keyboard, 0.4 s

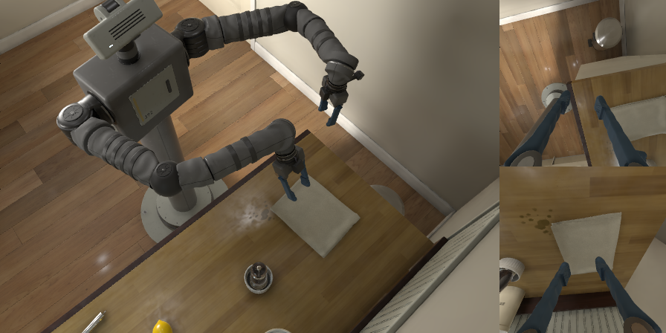R 146 1178 541, 28 92 -25, 67 0 74, 53. L 260 1146 812, -1 100 0, 33 1 -94, 52. Camera 1315, -1 88 47, 100 1 0

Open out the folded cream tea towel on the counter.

R> d36 f42 w58 i2 e1 j3 x5 L> d46 f17 w2 q9 x4
